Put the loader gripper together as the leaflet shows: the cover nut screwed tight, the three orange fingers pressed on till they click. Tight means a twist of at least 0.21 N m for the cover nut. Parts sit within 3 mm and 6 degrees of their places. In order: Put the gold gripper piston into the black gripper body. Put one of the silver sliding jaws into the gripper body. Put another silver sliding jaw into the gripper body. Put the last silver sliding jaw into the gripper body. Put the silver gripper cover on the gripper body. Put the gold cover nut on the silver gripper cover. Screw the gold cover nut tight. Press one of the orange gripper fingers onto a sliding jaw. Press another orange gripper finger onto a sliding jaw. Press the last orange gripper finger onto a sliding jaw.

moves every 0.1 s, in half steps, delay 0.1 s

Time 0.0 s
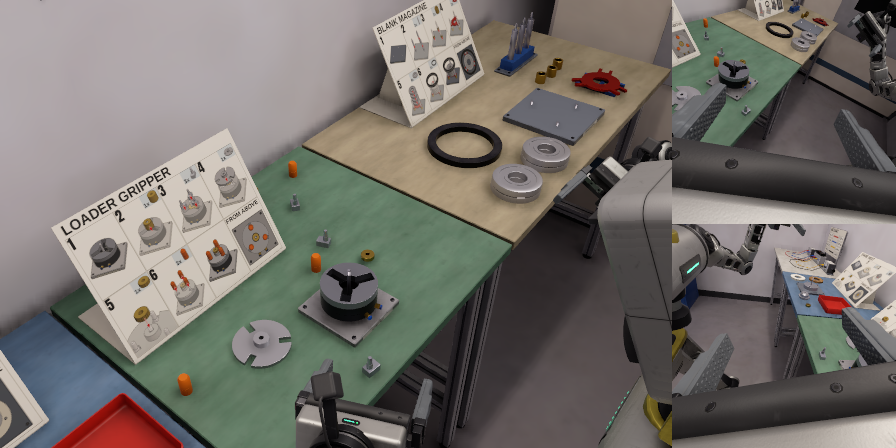C540 R602669450427512433434461565110e675718456 L512657368529530591595495471110e503707291

hold
R500494500 L500494500
R500482500e500482500 L500480500e500480500
R500464500e500464500 L500464500e500464500
R500454500e501454502 L500454500e500454500
R500450500e500452504 L500450500e497450499
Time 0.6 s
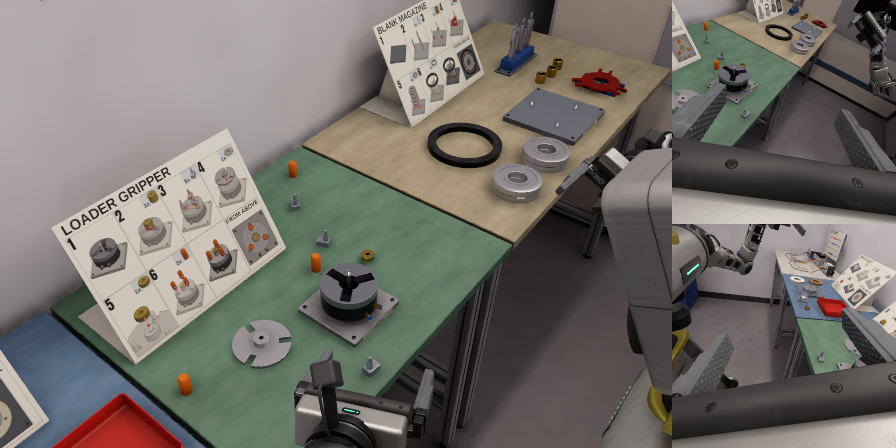C540 R602663450427512433434461564110e675713456 L513651368529530591595495471110e503702291

R500454500e499456503 L500454500e498454501
R500462500e499462498 L500462500e501462502
R500474500e501470493 L500474500e505474502
R500488500 Le504488500
hold
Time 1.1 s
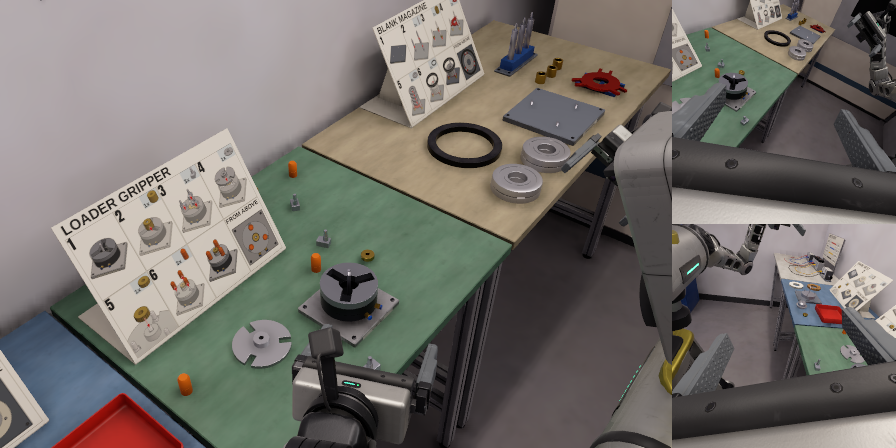C540 R602653450427512433434461565110e675702456 L512641368529530591595495471110e503691291

hold
hold
L500498500
B500500499
B500500493
B500500483
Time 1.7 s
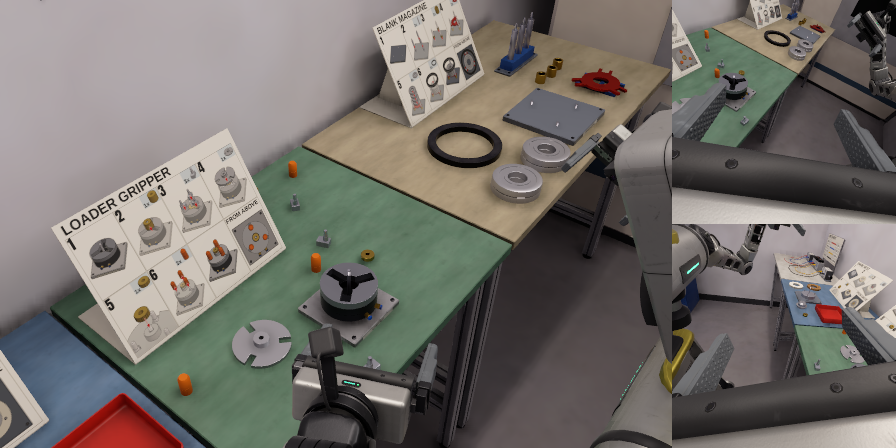C540 R602653450427512433434461565110e676702456 L512641368530530591595495471110e503691291

B500500471
R503500501 B500500461
L501500502 B500500451
B500500442
B500500435
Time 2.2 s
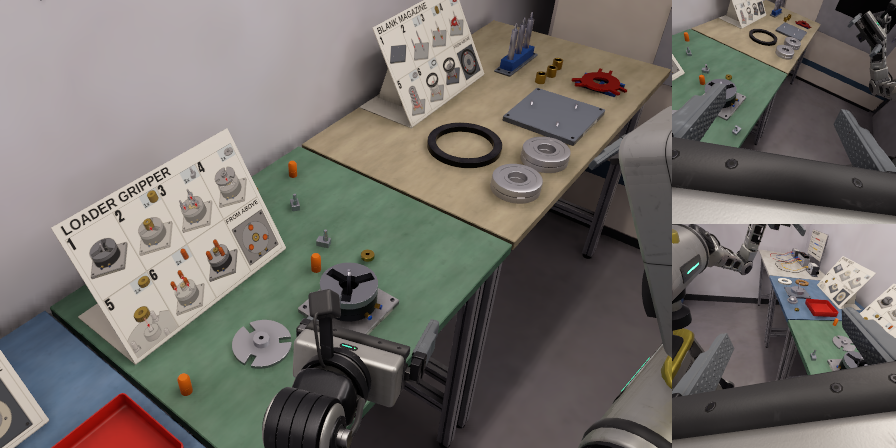C540 R614653451419513442443461572110e688702447 L515641380540530586591495459110e497691305

B500500430
B500500426
B500500424
R502500499 L501500502 B500500423
B500500425
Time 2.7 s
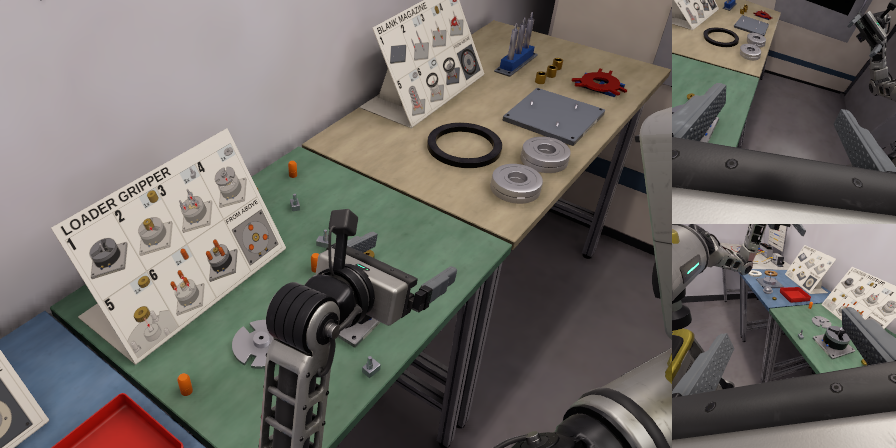C540 R641653447407512466464461585110e711702424 L527641406562530572577495436110e488691338

B500500428
B500500433
B500500439
R498500501 L499500498 B500500447
B500500456
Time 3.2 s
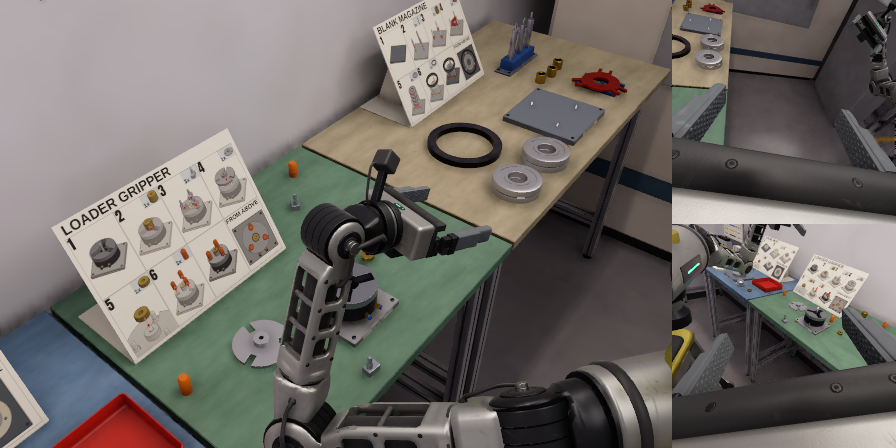C540 R665653436401512493488461591110e726702395 L544641427579530553557495418110e489691372

B500500466
B500500477
R498500501 L497500499 B500500488
B503500497
B510500501
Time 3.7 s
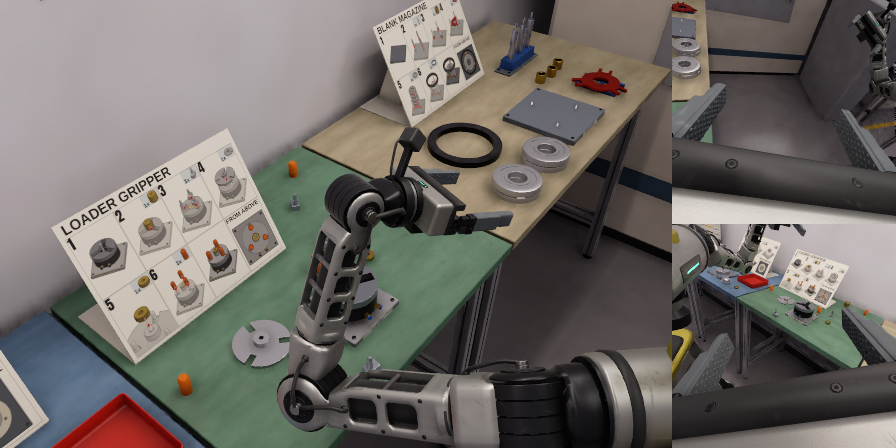C540 R674653430401512504499461592110e730702382 L553641434585530544547495412110e492691386

B521500501
B532500500
B541500500
B548500500
B555500500
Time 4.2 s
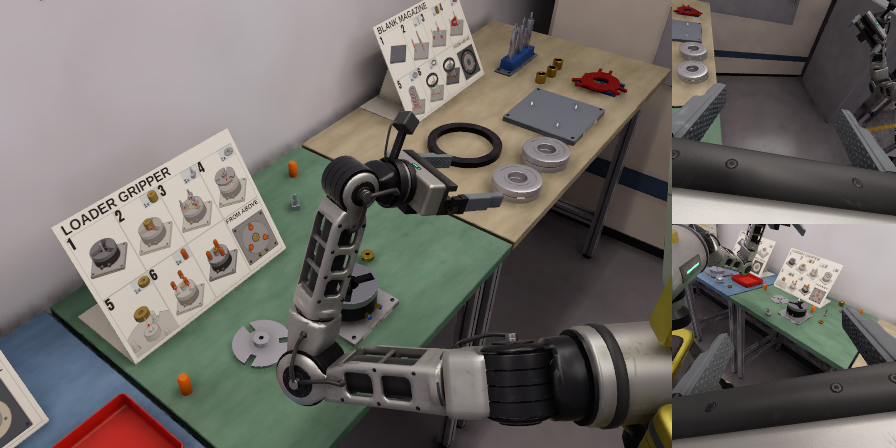C540 R673653443401512504499461592110e729702395 L552641447585530544547495412110e491691399

B560500500
B564500500
B566500500
B566500500
B565500501
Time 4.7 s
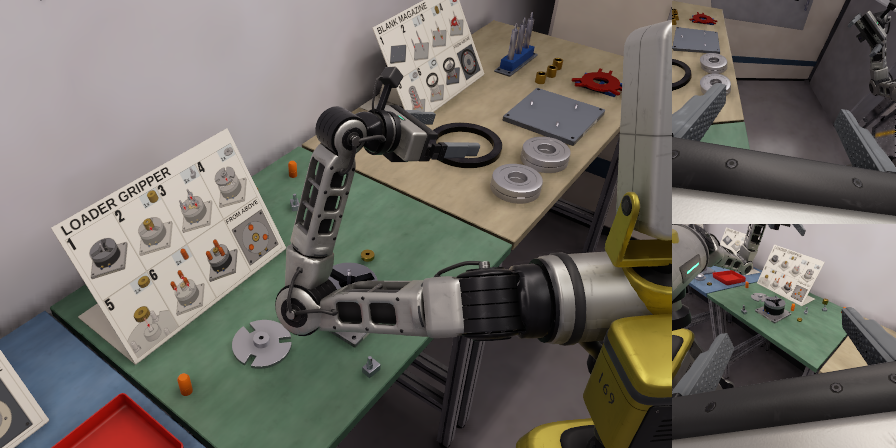C540 R670653476401512504499461592110e726702429 L549641481585530544547495412110e488691432

B562500501
B557500500
B550500500
B543500500
B535500500
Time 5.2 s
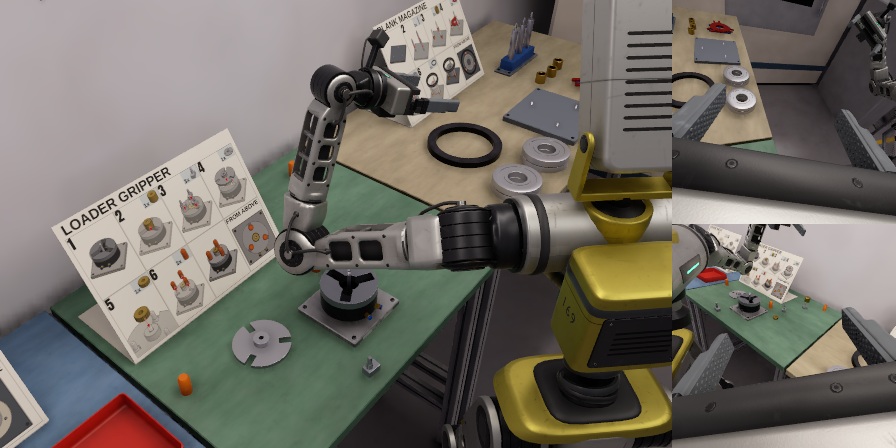C540 R667653510401512503498461592110e724702462 L546641514585530544547495412110e485691465

B526500500
B515500500
L500498496 B506500501
B500500505
B499500511
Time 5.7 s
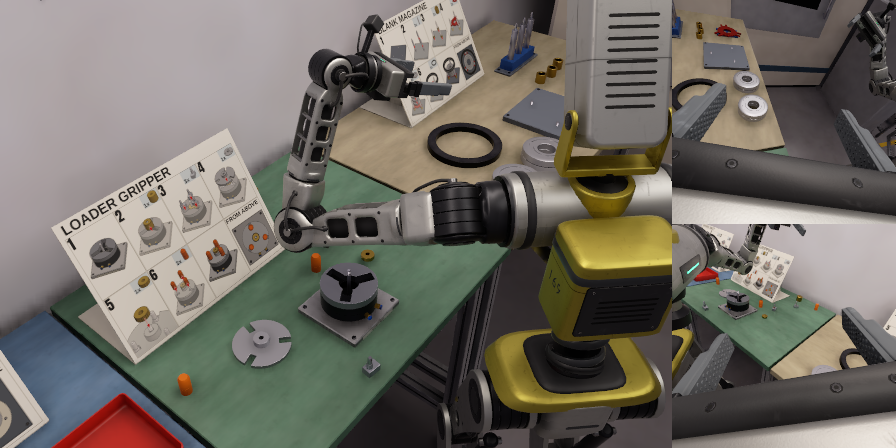C540 R666653522401512503498461592110e723702474 L545641526585530544547495412110e484691477

B500500519
R498500501 B501500527
B501500534
B500500541
R498500501 L499500498 B500500547
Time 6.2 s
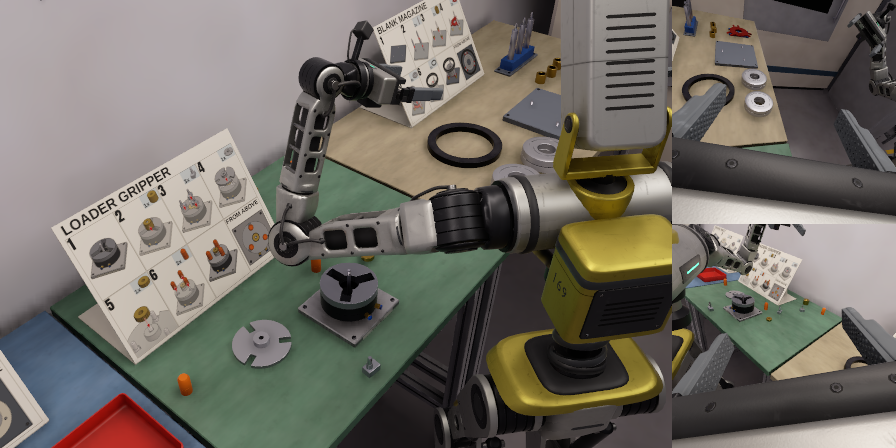C540 R659653526401512495491461592110e720702484 L538641520581530551555495416110e482691467

B500500554
B500500559
B500500564
B500500569
B500500573
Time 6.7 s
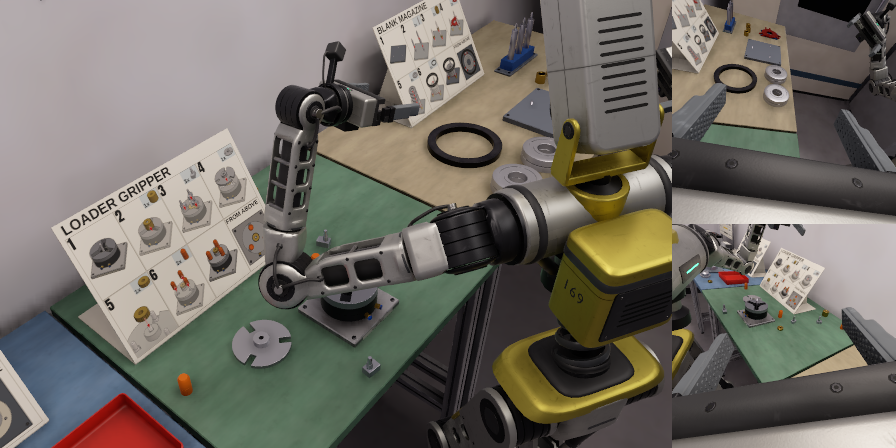C540 R638653537405512472469461587110e705702513 L522641502566530569573495432110e480691433

B500500576
L499500498 B500500578
B500500580
B500500581
B500500582
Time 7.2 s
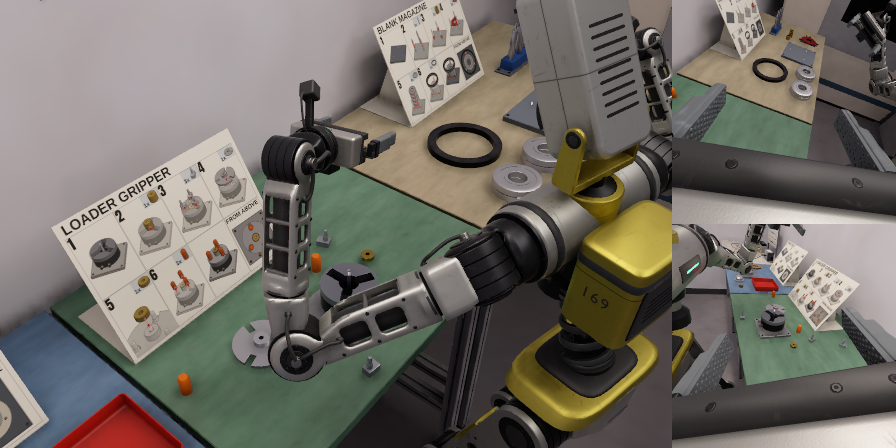C540 R612653542416512447447461575110e686702534 L509641477546530584589495454110e486691404

B500500582
B500500581
B500500579
B500500576
B500500573
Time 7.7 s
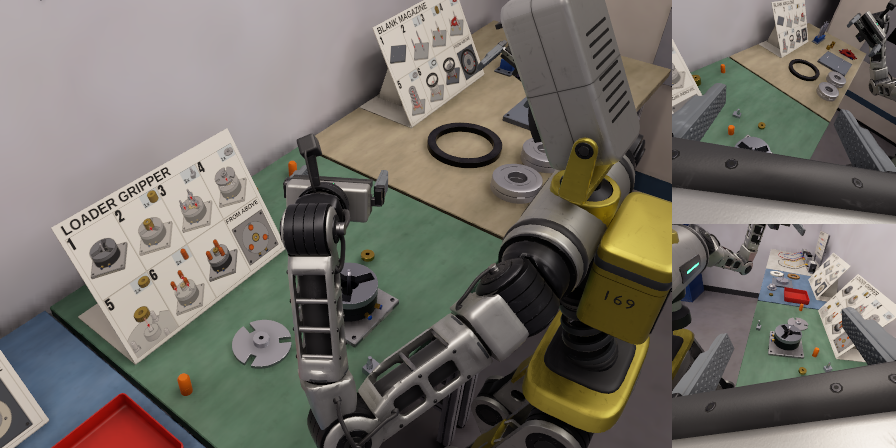C540 R581653539436513424426461555110e654702555 L504641446517530594598495483110e505691369

B500500570
B500500566
B500500560
B500500555
L499500503 B500500549
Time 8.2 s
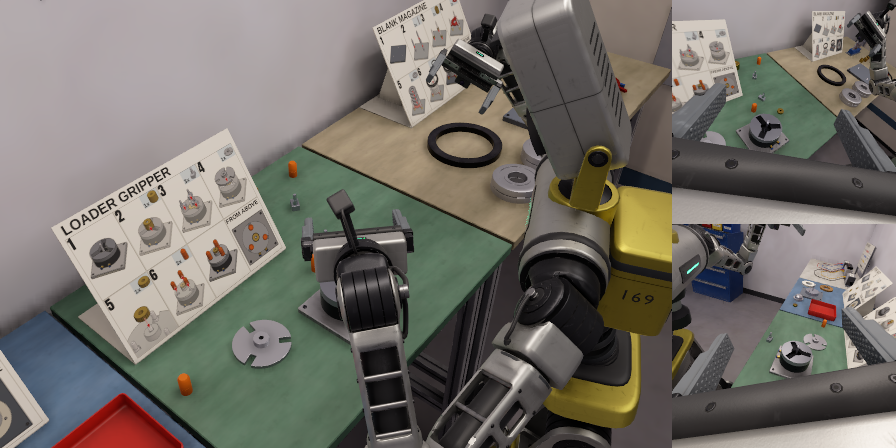C540 R557653530458513410414461534110e623702564 L507641419492530595599495510110e528691345

B500500543
B500500536
B500500528
B500500521
R501500502 B500500514
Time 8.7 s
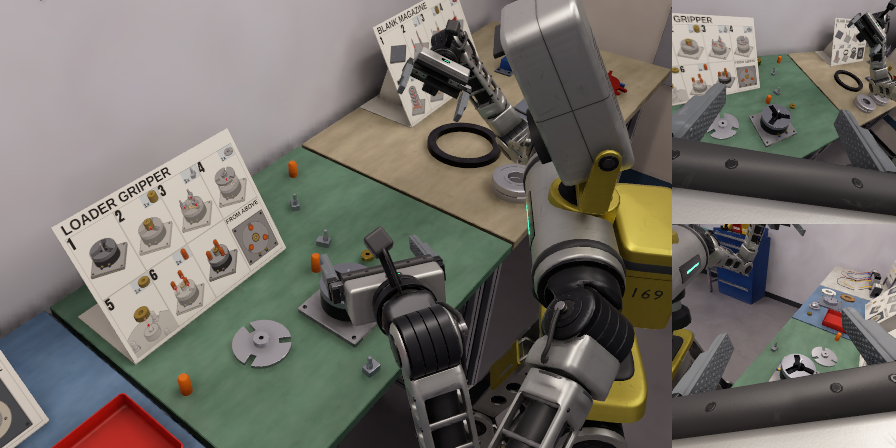C540 R545653521473513405410461521110e605702565 L511641405478530593597495525110e544691334

L499500503
hold
hold
hold
hold
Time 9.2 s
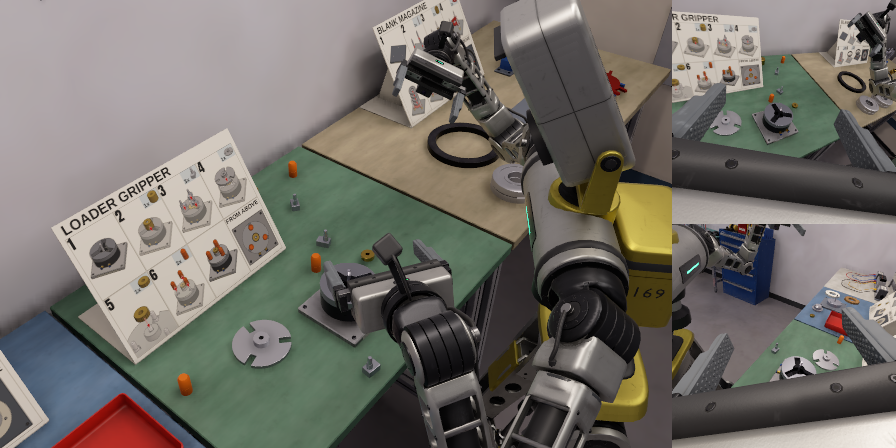C540 R543653520475512404410461519110e602702565 L512641403476530592596495527110e546691333

R485522505500500500460
R468544512500500500460
R449560519500500500460
R437568525
R427568528
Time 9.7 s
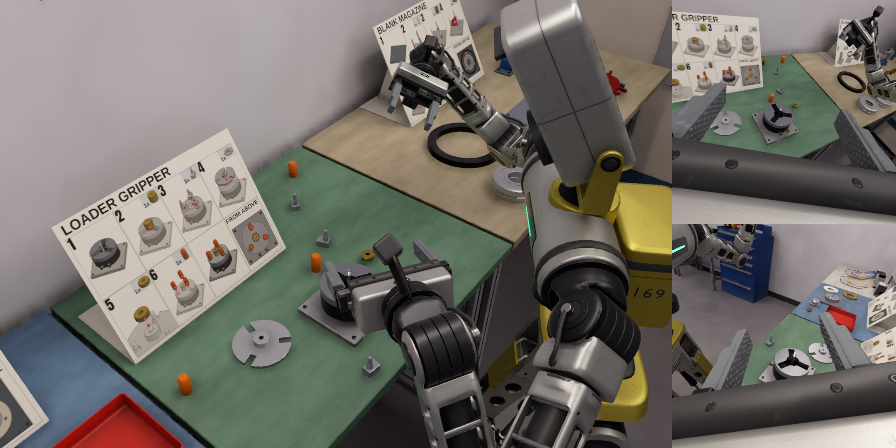C540 R534663523475512404410461518062e601704563 L512641403476530592596495527110e546691333

R423564530500504500500
R429554527501516497500
R436542524501528493500
R440534524500534491500
R442530523500534491500
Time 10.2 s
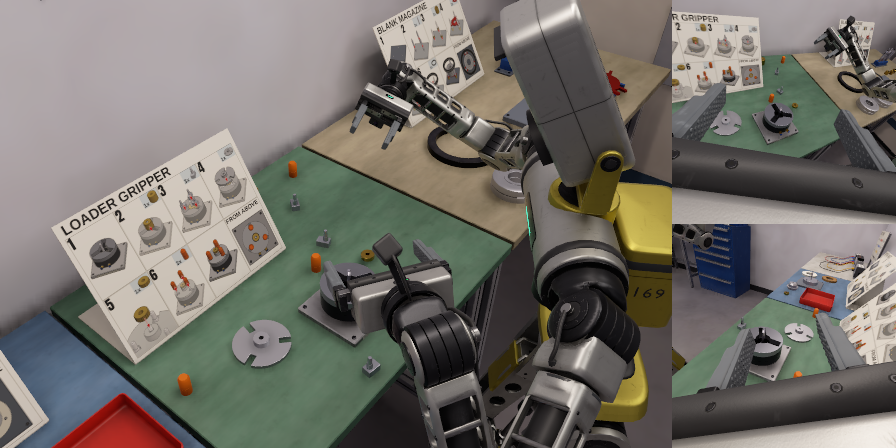C540 R514679532460513409413465534062e596706562 L512641403476530592596495527110e546691333

R444530522500534491500
R445530524500536491500
R445530524499536489500
R443528524498534487500
R444528526500534487500
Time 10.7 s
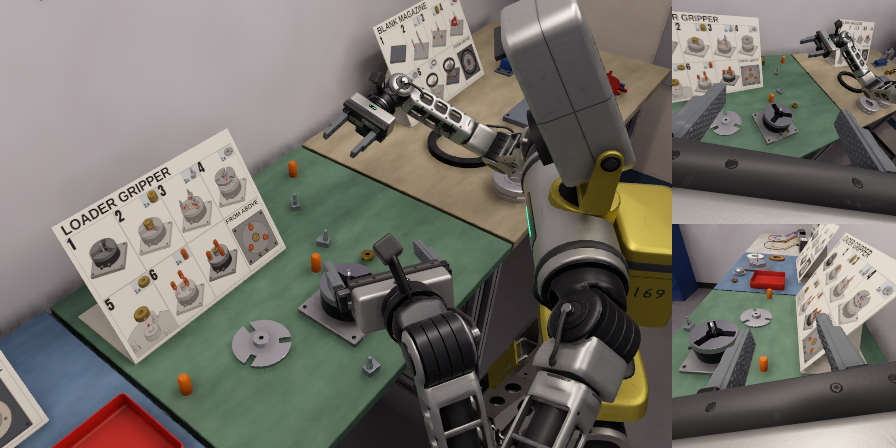C540 R500687538437517425423473558062e597708561 L512641403476530592596495527110e546691333

R445528528500534487500
R446528525500534487500
R446530525500534487500
R448530526499532485500
R448528526499532485500
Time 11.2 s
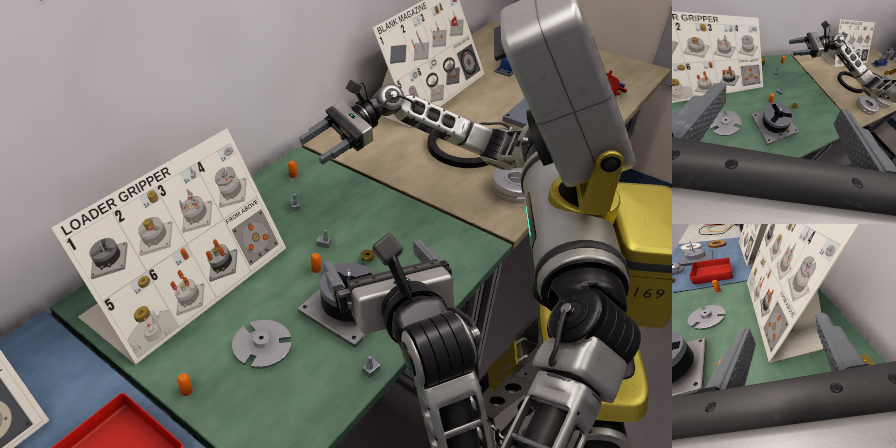C540 R485695545419527447442482580062e596706562 L512641403476530592596495527110e546691333

R448528526500534482500
R449530528500534482500
R451530527498534483500
R453530526498532483500
R456530524497532481500
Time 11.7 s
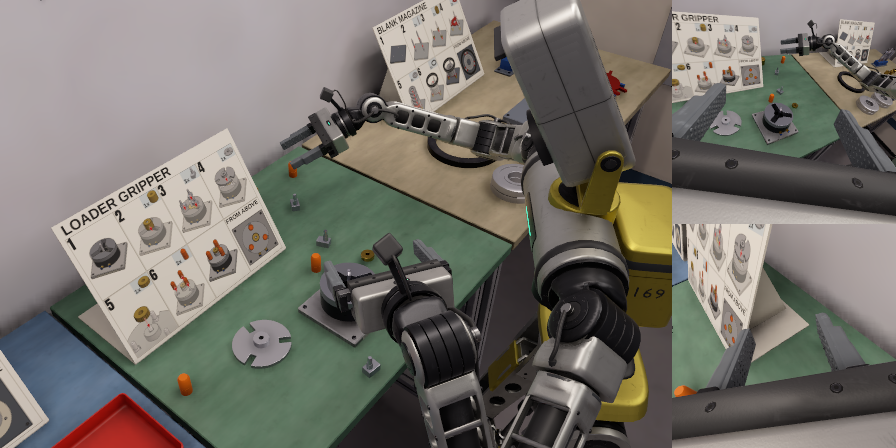C540 R471703553412540473467491594062e590701564 L512641403476530592596495527110e546691333

R456530524497532481500
R458532523497532481500
R460532523496532479500
R463532521496532479500
R465534520497532481500
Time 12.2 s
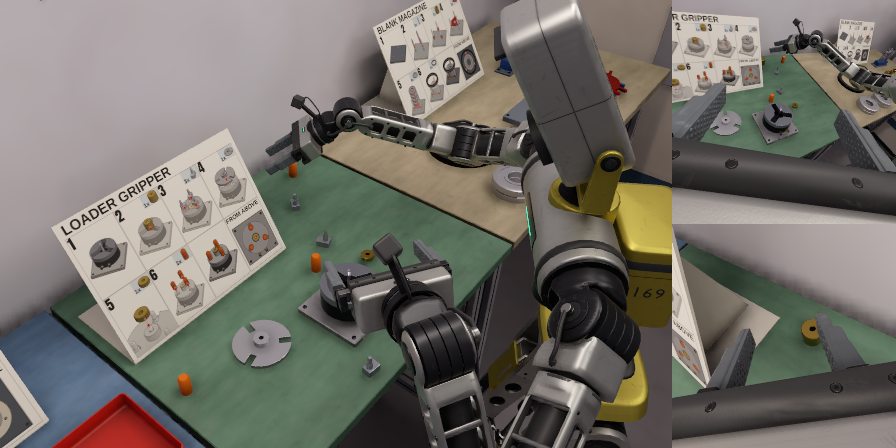C540 R459712559417555498496498600062e576702560 L512641403475530592596495527110e546691333

R468534521497532481500
R470534520496532479500
R472536516495532480500
R474536515495532480500
R477538516495528482500
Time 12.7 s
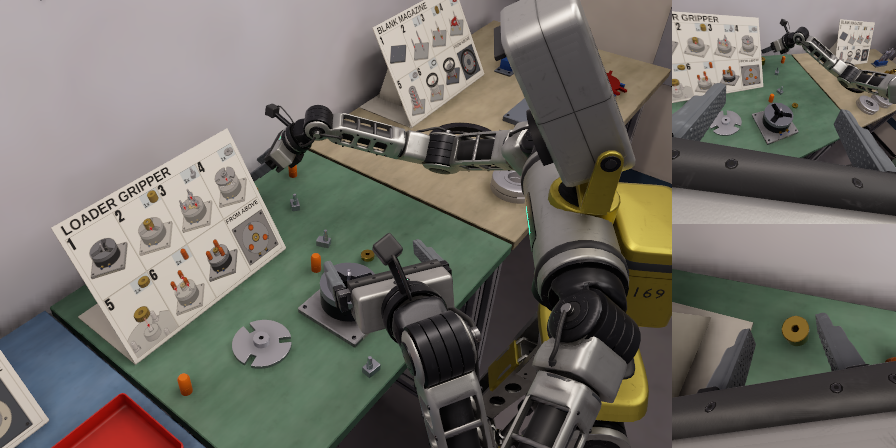C540 R451722565431570518526501597062e560701551 L512641403475530592596495527110e546691333

R478542514496524484500
R479544511497516490500e465480475
R479538508e478482488
R489522505e492490497
hold
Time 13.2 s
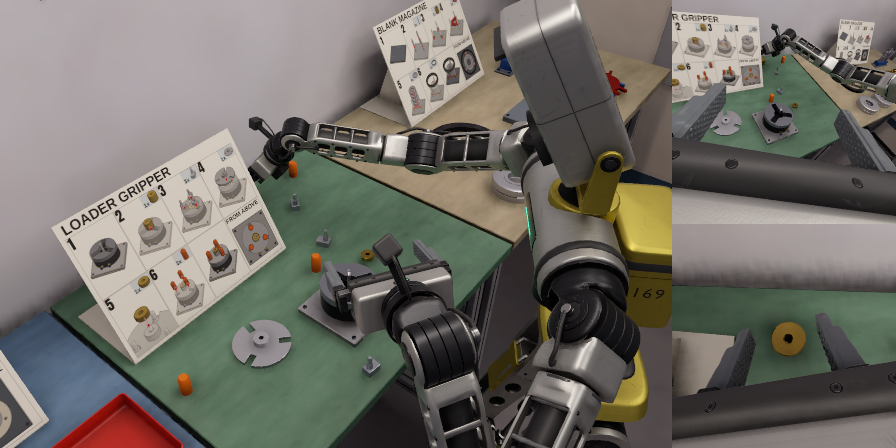C540 R445733568442577526540500592062e549696544 L512641403476530592596495527110e546691333

R500500500
R501502502
R500504500
R502518499
R502532499
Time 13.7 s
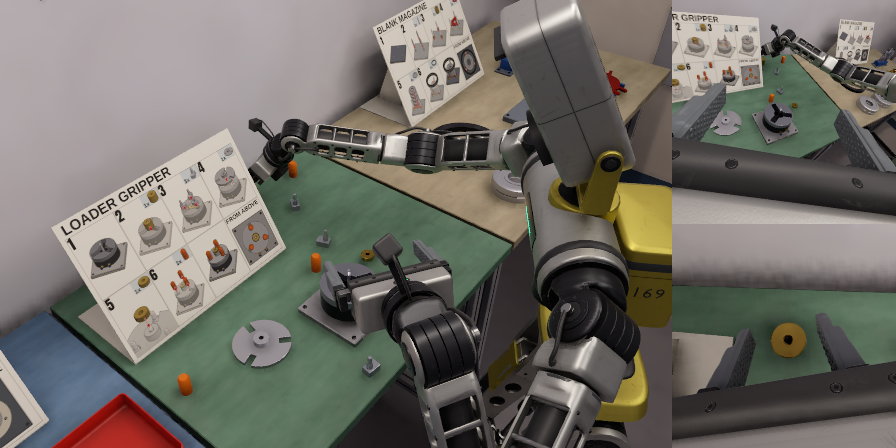C540 R445733568441577525540500592062e549695544 L512641403476530592596495527110e546691333

R503530501
R500518500
R500510500
hold
hold
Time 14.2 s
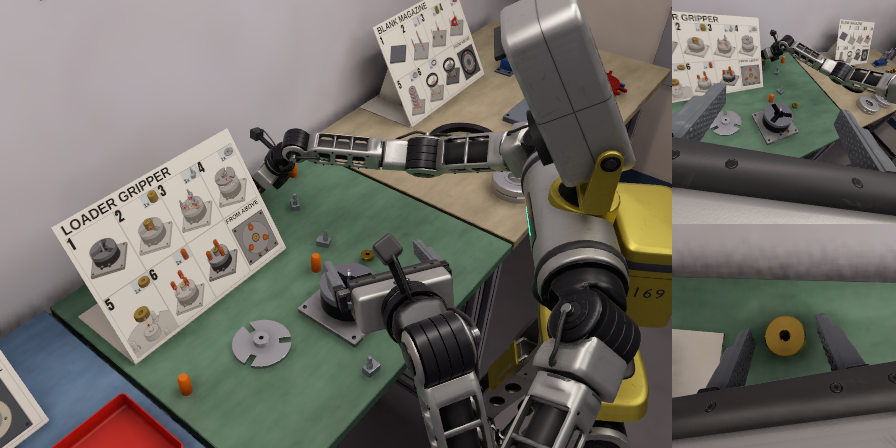C540 R445739568441577525540500592062e549697543 L512641403476530592596495527110e546691333

R500498500500500500460
R500500500500500500460
R500500500500500500460
R500500500500500500490
R502496499500500500490
R509478500500500500490
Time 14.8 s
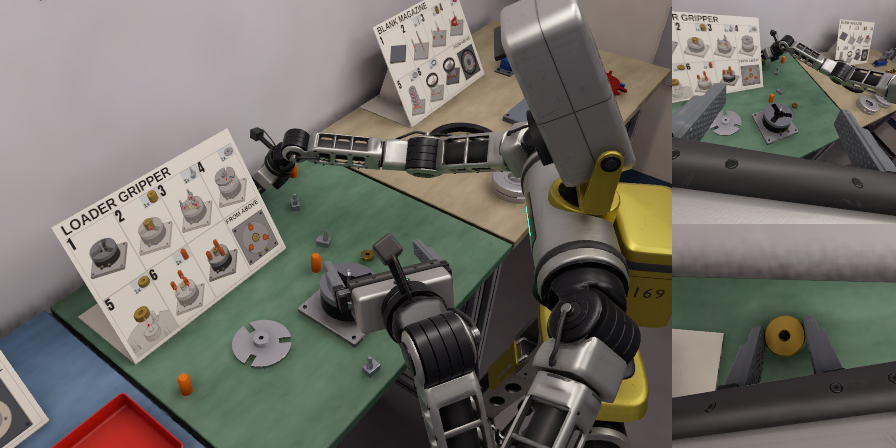C540 R445739568441577525540500592039e549697543 L512641403476530592596495527110e546691333

R519454497
R537436486501496502500
R557430471501492502500
R565434456500490500500
R568440443500490500500
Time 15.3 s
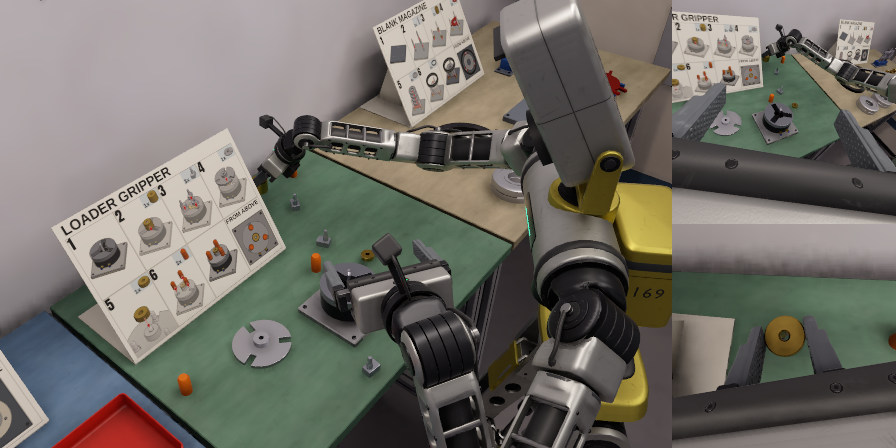C540 R454728565440577524537500593039e557698551 L512641403476530592596495527110e546691333

R568448434500490500500
R566454431500492500500
R564460427497492499500
R563464421497492499500
R561466417500492500500e509508500
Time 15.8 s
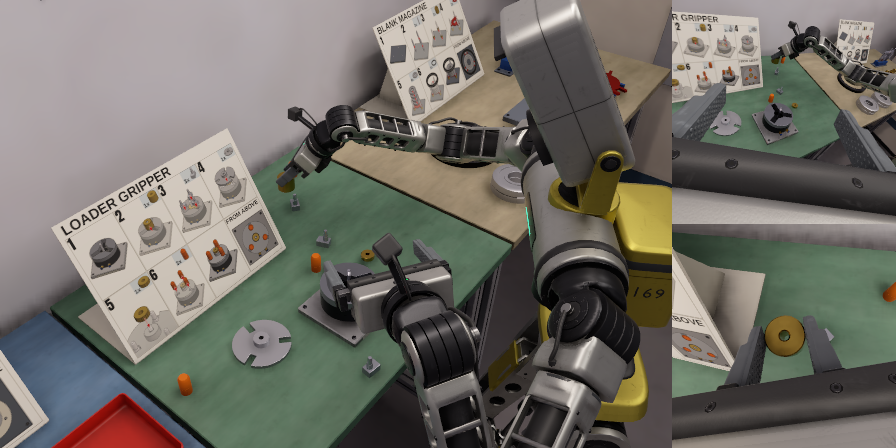C540 R472714547439577519529500596039e568699558 L512641403476530592596495527110e546691333

R561470417500492500500
R560474414500492500500
R556476411500494500500
R555478409498494501500e476490492
R552482409498492501500e471470501
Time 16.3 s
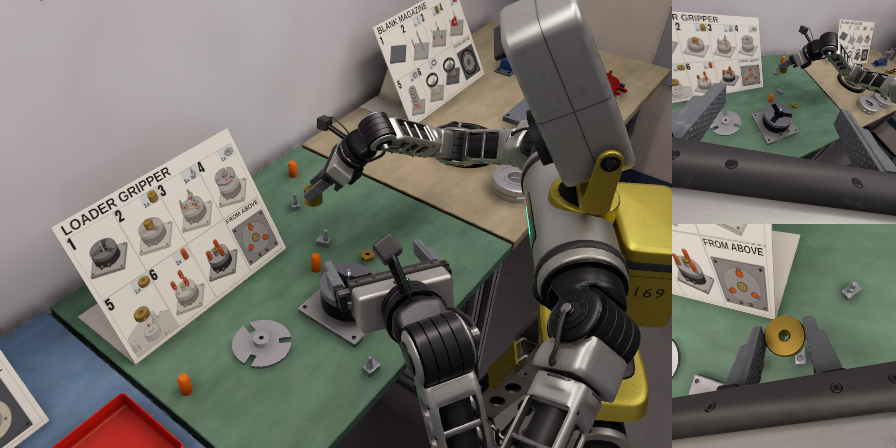C540 R488707523438577515523499597039e568701557 L512641403476530592596495527110e546691333

R551488407500492500500e462464497
R550494403500492500500e452464484
R543498400500490500500e443464475
R537504401500490500500e435462465
R529512407499490498500e439464459
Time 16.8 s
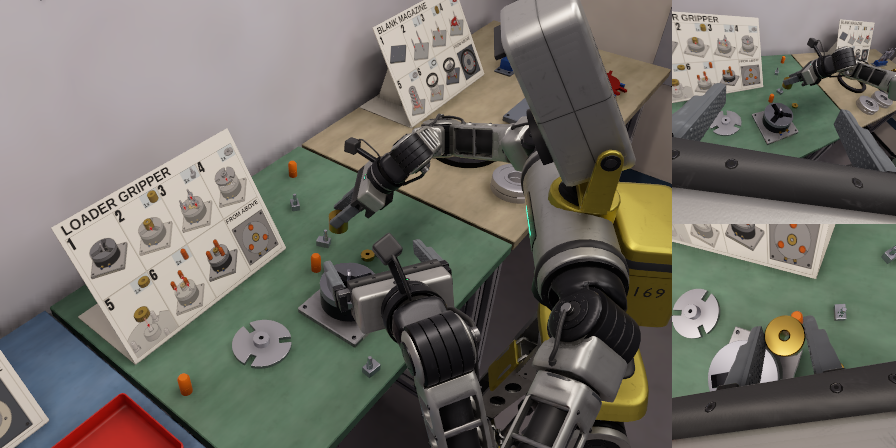C540 R501704497436577510515499599039e557692554 L512641403476530592596495527110e546691333

R521518418499492498500e445466458
R510522435498494501500e459472463
R502522454e472480472
R500512478e486488485
R501502493
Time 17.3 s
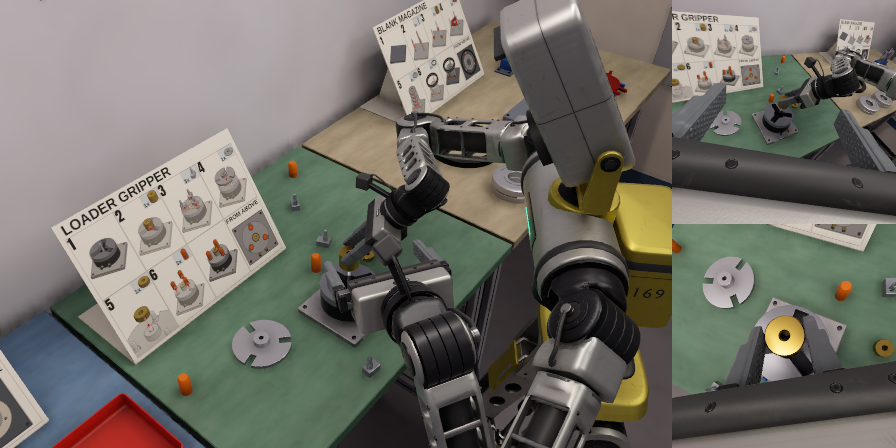C540 R505710477436577506509500600039e543684544 L512641403476530592596495527110e546691333

R502498499500500500500
hold
R500498500
R501500502
R501504502e500488504
R501508502e500484509
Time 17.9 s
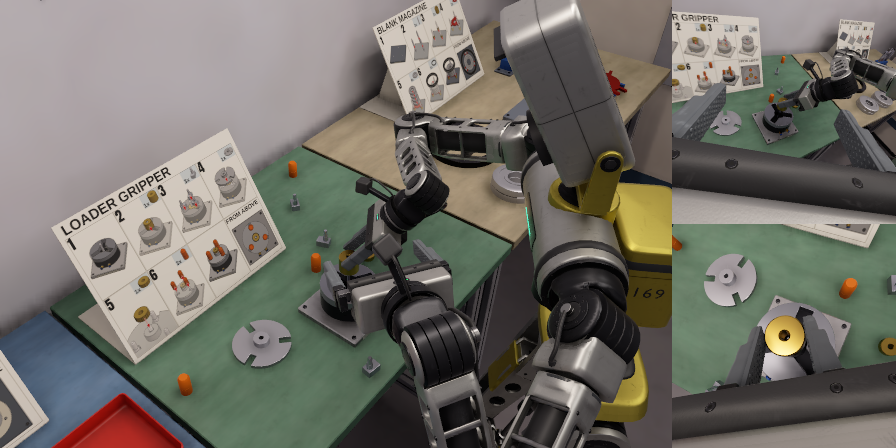C540 R505711476436577506509500600039e543684543 L512641403476530592596495527110e546691333

R501512502e501490506
R500518500e502500504
R500522500
R500524500
R500524500
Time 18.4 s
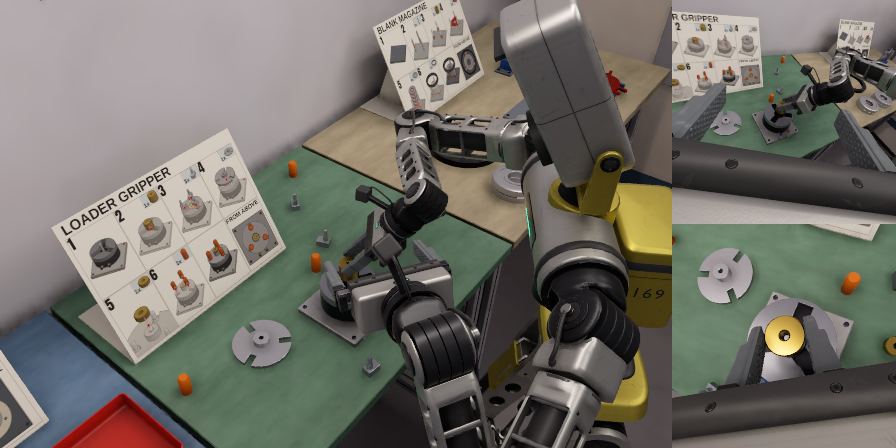C540 R505716476436577506509500600039e543682545 L512641403476530592596495527110e546691333

R501518502498500501500
R501512502496500500500
R501512502
R501516502
hold
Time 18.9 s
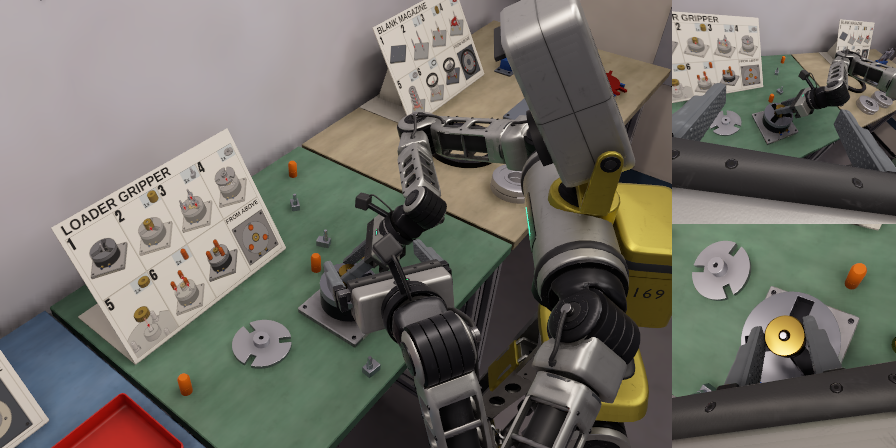C540 R505721477436577504509502600039e545685546 L512641403476530592596495527110e546691333

R501502502
hold
hold
R501506502
R500514500504500500500
R500516500
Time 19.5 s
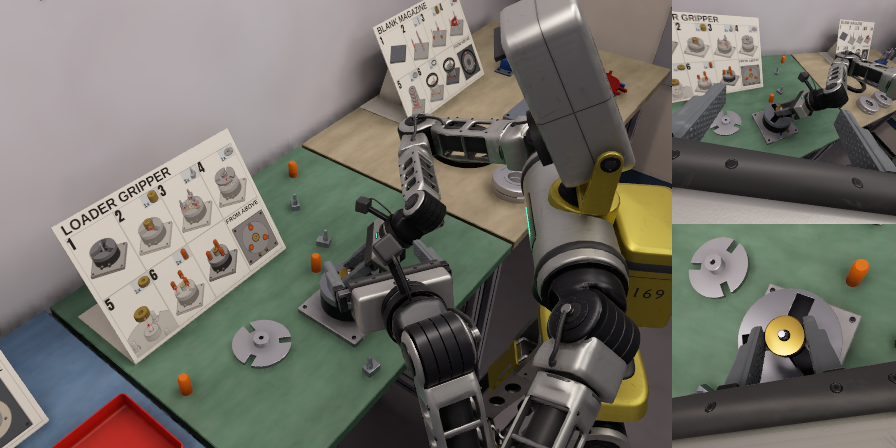C540 R505723477436577505509502600039e546686546 L512641403476530592596495527110e546691333

R500514500502500499510
R502510499500500500509
hold
hold
R500496500
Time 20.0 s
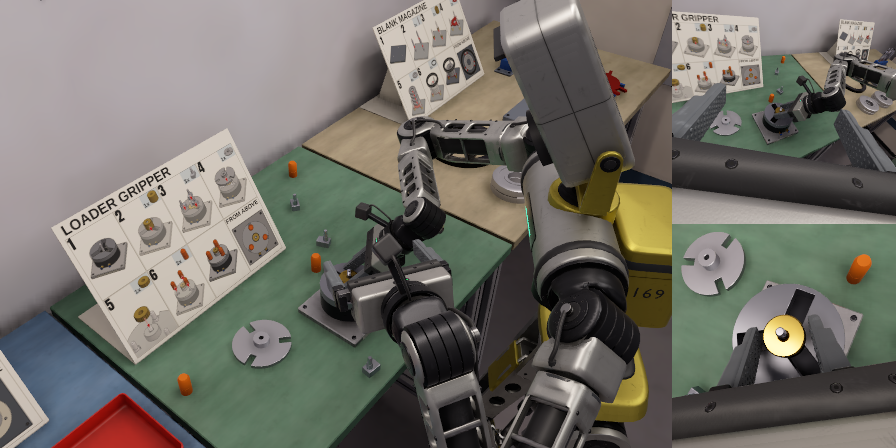C540 R505725476436577506509500600048e546688545 L512641403476530592596495527110e546691333

R500478500
R499456503
R497444508501496497500
R494444523501490497500
R487466549500480496500
